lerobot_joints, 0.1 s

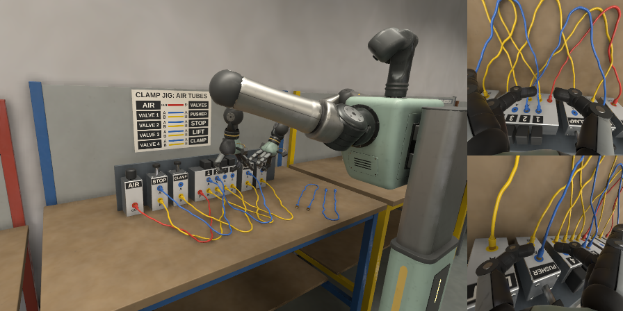R joints 104 12 -117 81 -37 25 60, 590 94 134, -1 50 -86, -35 81 47, 28, tips 0 -25 129, 23 102 130, 0 21 130, -23 102 129. L joints 128 63 -124 117 -80 11 50, 476 360 191, 9 0 -100, 0 100 0, 24, tips 0 22 129, 23 -103 129, 0 -20 131, -23 -102 130. Torso joints 760. Base. Camera -400 934 527, 80 -55 -25, -55 -83 4
{"right_j1.pos": 103.7, "right_j2.pos": 11.6, "right_j3.pos": -117.2, "right_j4.pos": 81.3, "right_j5.pos": -36.5, "right_j6.pos": 25.0, "right_j7.pos": 60.5, "right_grip.pos": 22, "right_thumb_x.pos": 0.0, "right_thumb_y.pos": -25.1, "right_thumb_z.pos": 128.7, "right_index_x.pos": 23.0, "right_index_y.pos": 102.3, "right_index_z.pos": 129.5, "right_middle_x.pos": 0.0, "right_middle_y.pos": 20.5, "right_middle_z.pos": 130.4, "right_ring_x.pos": -23.0, "right_ring_y.pos": 102.2, "right_ring_z.pos": 128.6, "left_j1.pos": 128.3, "left_j2.pos": 63.2, "left_j3.pos": -124.2, "left_j4.pos": 116.5, "left_j5.pos": -80.1, "left_j6.pos": 11.0, "left_j7.pos": 49.9, "left_grip.pos": 19, "left_thumb_x.pos": 0.0, "left_thumb_y.pos": 21.6, "left_thumb_z.pos": 128.9, "left_index_x.pos": 23.0, "left_index_y.pos": -102.5, "left_index_z.pos": 128.8, "left_middle_x.pos": 0.0, "left_middle_y.pos": -19.8, "left_middle_z.pos": 131.0, "left_ring_x.pos": -23.0, "left_ring_y.pos": -102.1, "left_ring_z.pos": 129.5, "t1.pos": 760.5, "forward.pos": 0.0, "left.pos": 0.0, "turn_left.pos": 0.0}

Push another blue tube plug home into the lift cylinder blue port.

{"right_j1.pos": 107.7, "right_j2.pos": 9.8, "right_j3.pos": -121.1, "right_j4.pos": 83.6, "right_j5.pos": -36.4, "right_j6.pos": 31.2, "right_j7.pos": 49.8, "right_grip.pos": 20, "right_thumb_x.pos": 0.0, "right_thumb_y.pos": -22.1, "right_thumb_z.pos": 128.7, "right_index_x.pos": 23.0, "right_index_y.pos": 102.5, "right_index_z.pos": 129.3, "right_middle_x.pos": 0.0, "right_middle_y.pos": 20.4, "right_middle_z.pos": 130.5, "right_ring_x.pos": -23.0, "right_ring_y.pos": 102.2, "right_ring_z.pos": 129.6, "left_j1.pos": 128.3, "left_j2.pos": 63.2, "left_j3.pos": -124.2, "left_j4.pos": 116.4, "left_j5.pos": -80.1, "left_j6.pos": 11.0, "left_j7.pos": 49.9, "left_grip.pos": 19, "left_thumb_x.pos": 0.0, "left_thumb_y.pos": 22.3, "left_thumb_z.pos": 128.7, "left_index_x.pos": 23.0, "left_index_y.pos": -102.6, "left_index_z.pos": 128.7, "left_middle_x.pos": 0.0, "left_middle_y.pos": -19.7, "left_middle_z.pos": 131.0, "left_ring_x.pos": -23.0, "left_ring_y.pos": -102.2, "left_ring_z.pos": 129.5, "t1.pos": 760.3, "forward.pos": 0.2, "left.pos": 0.1, "turn_left.pos": 0.0}
